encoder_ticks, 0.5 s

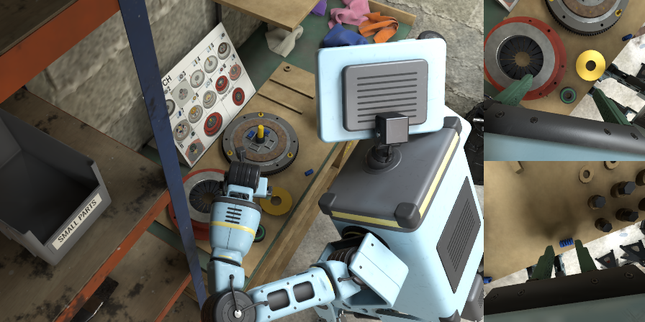R joints 141 74 -99 140 -81 92 -103, 352 -299 56, 0 0 -100, -20 -98 0, 38. L joints 151 59 -92 126 112 -79 5, 422 190 172, 15 -30 -94, -89 -45 0, 110. Torso joints 304. Base. Camera 89 724 1237, 31 -48 -82, -84 -55 0
3654,2893,927,3636,1130,3093,875,38,3768,2724,1001,3483,3328,1146,2110,110,304,0,0,2048

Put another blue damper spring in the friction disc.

3647,2906,924,3646,1120,3090,860,38,3768,2724,1001,3483,3328,1146,2111,110,304,0,0,2048
